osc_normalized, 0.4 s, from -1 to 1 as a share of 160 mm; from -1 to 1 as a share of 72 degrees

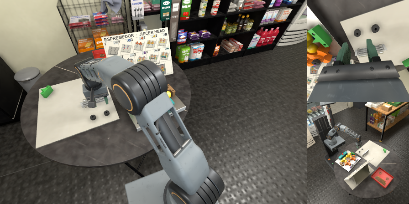R 542 216 133, 0 0 -100, 1 100 0, 44. Base. Head -20 49. Camera 14 140 665, 62 -23 -75, -34 -94 0

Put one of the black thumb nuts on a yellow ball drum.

[0.028, 0.227, -0.085, 0.001, 0.000, 0.222, 0.00, 0.000, 0.000, 0.000, 0.000, 0.000]
